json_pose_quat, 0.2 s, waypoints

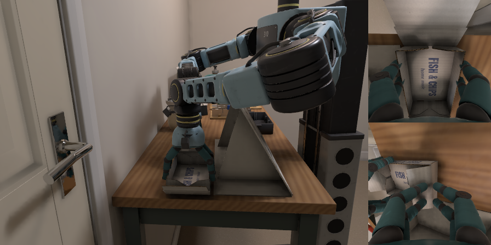R 355 71 65, -3 39 -92, -17 -91 -38, 9, tips 19 -11 130, 19 14 131, -19 14 131, -19 -14 131. L 373 207 38, 0 0 -100, 99 -14 0, 108, tips 19 63 130, 19 -61 131, -19 -61 131, -19 63 131. Base. Camera 389 858 359, -1 -96 -27, -100 2 -4
{"right": {"position": [0.355, 0.071, 0.065], "rotation": [0.198, -0.977, 0.079, 0.030], "gripper": 0.009, "thumb": [0.019, -0.011, 0.130], "index": [0.019, 0.014, 0.131], "middle": [-0.019, 0.014, 0.131], "ring": [-0.019, -0.014, 0.131]}, "left": {"position": [0.373, 0.207, 0.038], "rotation": [0.001, 0.755, 0.655, 0.002], "gripper": 0.108, "thumb": [0.019, 0.063, 0.130], "index": [0.019, -0.061, 0.131], "middle": [-0.019, -0.061, 0.131], "ring": [-0.019, 0.063, 0.131]}, "base": [0.000, 0.000, 0.000]}

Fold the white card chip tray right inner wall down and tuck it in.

{"right": {"position": [0.356, 0.085, 0.059], "rotation": [0.073, -0.981, 0.080, 0.159], "gripper": 0.012, "thumb": [0.019, -0.015, 0.131]}, "left": {"position": [0.373, 0.207, 0.037], "rotation": [0.000, 0.756, 0.655, 0.001], "gripper": 0.093, "thumb": [0.019, 0.045, 0.134], "index": [0.019, -0.032, 0.134], "middle": [-0.019, -0.032, 0.134], "ring": [-0.019, 0.034, 0.135]}}
